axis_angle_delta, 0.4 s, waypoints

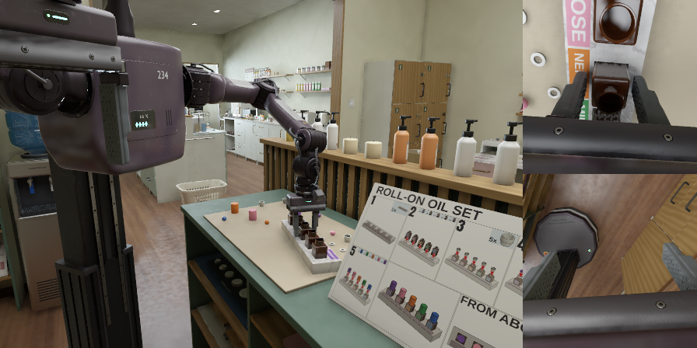R 402 -400 426, 0 0 -100, 0 -100 0, 110. L 366 372 62, 0 0 -100, -80 -59 0, 48. Base. Camera 666 -571 478, -42 88 -23, 90 43 -1

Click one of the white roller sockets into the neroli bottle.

right position: 0.0 0.0 0.0; rotation: 0.00 -1.00 -0.05 0.1
left position: 0.4 0.3 4.4; rotation: -0.12 -0.99 0.12 0.1
base: 0.0 0.0 0.0
